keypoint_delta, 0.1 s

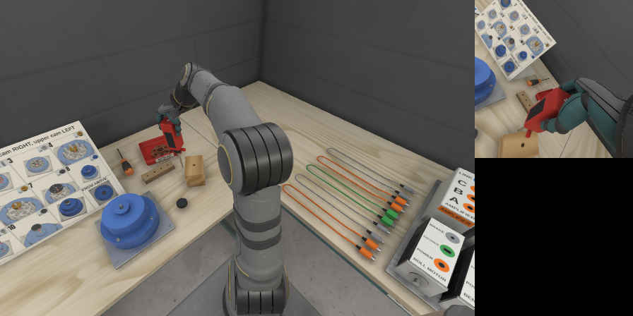R -211 408 523, -7 100 -6, -87 -4 50, 36, tips 8 13 104, 19 60 105, 6 63 106. Base. Camera 670, 0 71 70, 100 0 0

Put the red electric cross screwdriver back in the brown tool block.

R522503520495500512513501482t505538487i499483494m499481493 B500500500
